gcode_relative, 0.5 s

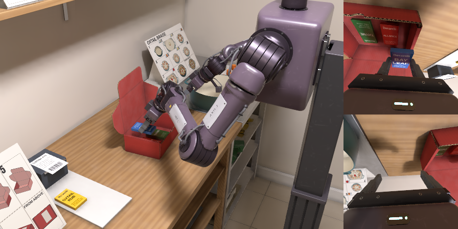R 514 -267 146, 67 5 -74, -8 100 0, 110. L 538 48 122, 54 6 -84, -11 99 0, 52. Base. Camera -135 1123 885, 40 -78 -49, -88 -47 2

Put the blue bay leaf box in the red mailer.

T1 G91 G1 X-0.1 Y-0.3 Z-0.1
T2 G91 G1 X12.6 Y-110.8 Z-11.0 A0.0 B0.0 C0.0 S42.0
